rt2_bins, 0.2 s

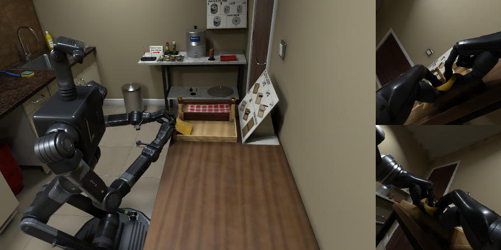R 389 277 52, 43 82 -38, 25 29 92, 0, tips 16 42 123, 24 57 125, 6 57 125, -10 43 56, -22 41 51. L 396 328 54, 82 -3 -57, -57 2 -82, 1, tips 14 -37 125, 24 -52 126, 7 -55 126, -10 -41 63, -21 -39 58. Base. Camera 519 -928 833, -3 84 -54, 100 0 -4

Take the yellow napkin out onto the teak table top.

0 128 128 128 128 128 128 255 128 128 128 128 128 128 128 128 128 128 128 128 128 128 128 129 129 126 127 128 128 240 129 130 128 128 121 128 128 125 128 128 128 129 128 128 128 128 128 128
